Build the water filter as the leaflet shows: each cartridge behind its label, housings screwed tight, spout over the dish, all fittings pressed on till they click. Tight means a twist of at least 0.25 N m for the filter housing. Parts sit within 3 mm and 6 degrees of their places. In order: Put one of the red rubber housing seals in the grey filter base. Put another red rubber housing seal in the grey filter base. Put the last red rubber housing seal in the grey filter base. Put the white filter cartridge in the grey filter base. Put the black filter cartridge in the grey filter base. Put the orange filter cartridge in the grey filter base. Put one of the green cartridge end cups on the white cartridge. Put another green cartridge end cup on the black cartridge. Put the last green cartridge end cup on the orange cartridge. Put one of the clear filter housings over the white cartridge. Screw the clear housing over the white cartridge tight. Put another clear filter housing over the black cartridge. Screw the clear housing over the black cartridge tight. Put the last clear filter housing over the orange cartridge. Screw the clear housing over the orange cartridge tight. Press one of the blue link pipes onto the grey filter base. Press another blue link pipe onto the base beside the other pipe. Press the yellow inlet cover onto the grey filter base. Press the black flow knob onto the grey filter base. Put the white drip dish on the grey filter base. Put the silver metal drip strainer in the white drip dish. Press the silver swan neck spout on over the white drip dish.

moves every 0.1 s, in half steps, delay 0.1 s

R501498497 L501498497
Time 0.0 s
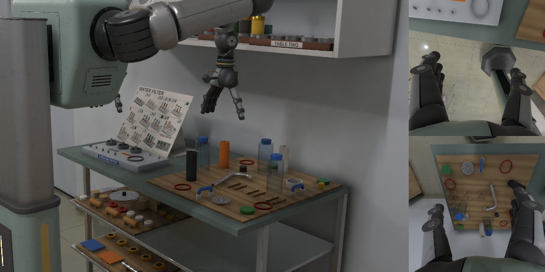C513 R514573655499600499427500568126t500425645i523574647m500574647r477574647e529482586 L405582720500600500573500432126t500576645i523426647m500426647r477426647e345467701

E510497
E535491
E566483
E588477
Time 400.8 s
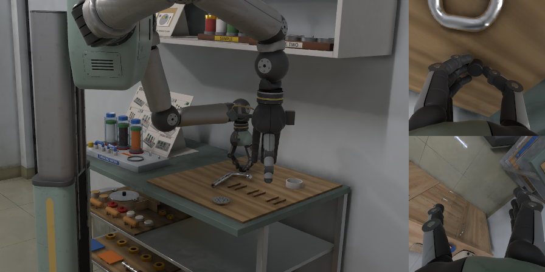C513 R534580526499600500504500600126t500425645i523574647m500574647r477574647e487478478 L538641730506600497409507540024t500518643i523485644m500476647r477485644e463583674

Lt500486495m500521494
Lm500522493
Li500503500m500523493r500502500
Lt500486494m500524492r500502500
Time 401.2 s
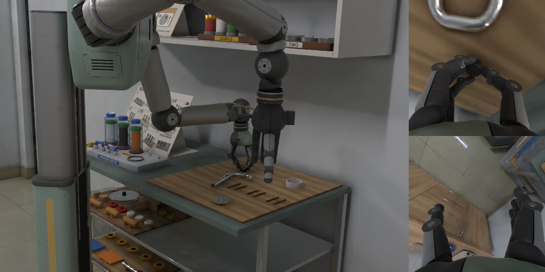C513 R534580526499600500504500600126t500425645i523574647m500574647r477574647e487478478 L538641730506600497409507540024t500516643i523490643m500474648r477490643e464583674

L497490500
L496474502
L484464508500496503500
L467460518499492504500
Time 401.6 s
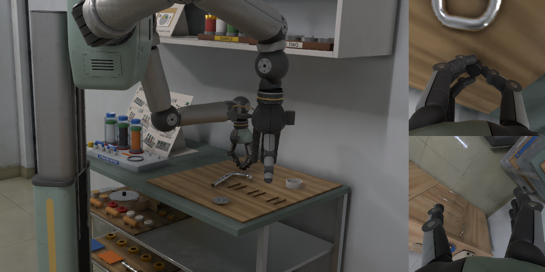C513 R534580526499600500504500600126t500425645i523574647m500574647r477574647e487478478 L537638730506600497408507540024t500516643i523491644m500475648r477492643e463583675

L442462530499486504500t500485494i500502499m500525492r500501500
L415462543498478506500
L398466550497474505500
L392472555498472503500
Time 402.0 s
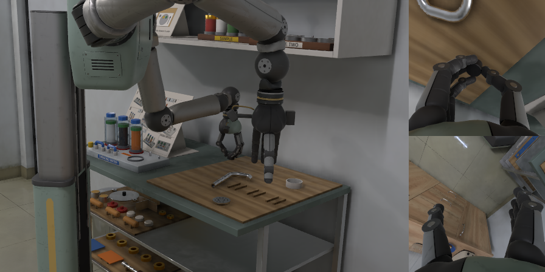C513 R534580526499600500504500600126t500425645i523574647m500574647r477574647e487478478 L523629737503600497404503527023t500516643i523492643m500475648r477493643e457584677

L392478555499472504500
L401482552500474503500e460502515
L412486548502476501500
L428490539502480501500
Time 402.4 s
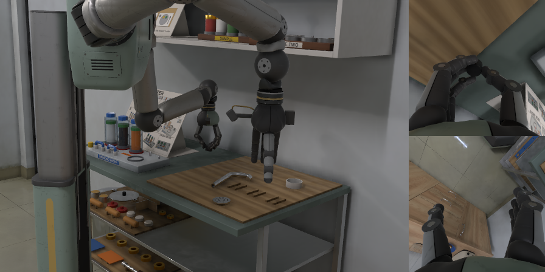C513 R534580526499600500504500600126t500425645i523574647m500574647r477574647e487478478 L500625749502600497400502507023t500516643i523492643m500475648r477493643e449584679

L453494525502486501500m500526491
L479498512
hold
L498498499502500501500
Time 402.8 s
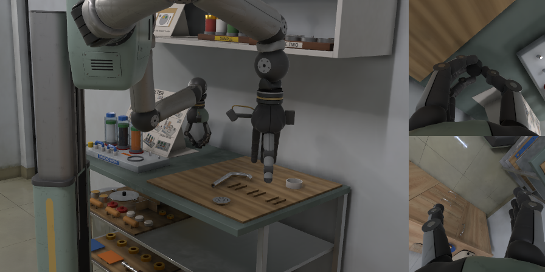C513 R534580526499600500504500600126t500425645i523574647m500574647r477574647e487478478 L492624754502600498400502498023t500516643i523492643m500475648r477493643e445585680

L498498499
hold
B501496500
B502485500
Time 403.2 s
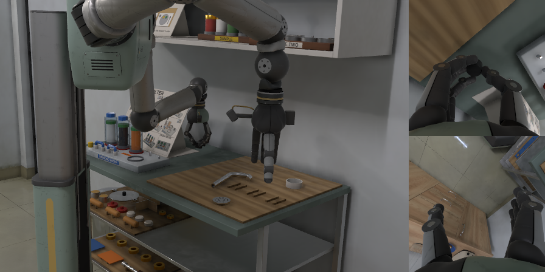C513 R534580526499600500504500600126t500425645i523574647m500574647r477574647e487478478 L492624754502600498400502498023t500516643i523492643m500475648r477493643e445585680

B505469501
B507456502
B508448502
Lt500486495m500527491 B508448501
